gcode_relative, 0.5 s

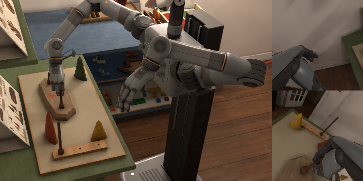R 532 -190 143, 0 0 -100, 32 95 0, 4, tips 17 34 123, 24 56 126, 6 53 123, -14 43 57. L 415 314 418, 0 0 -100, -96 -28 0, 96, tips 17 13 122, 29 -106 123, 6 -107 125, -18 -107 121. Camera 964 1305 1297, -40 -70 -59, -89 46 5

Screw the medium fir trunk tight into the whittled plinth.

T1 G91 G1 X-1.9 Y1.7 Z-3.6 A-0.4 B0.3 C58.8 S33.0
T1 M100 (thumb) 0.0 -17.1 0.5
T1 M100 (index) 1.9 19.2 -1.3
T1 M100 (middle) 0.0 16.9 1.0
T1 M100 (ring) -0.2 -0.8 5.0
T2 G91 G1 X-0.1 Y0.1 Z0.0
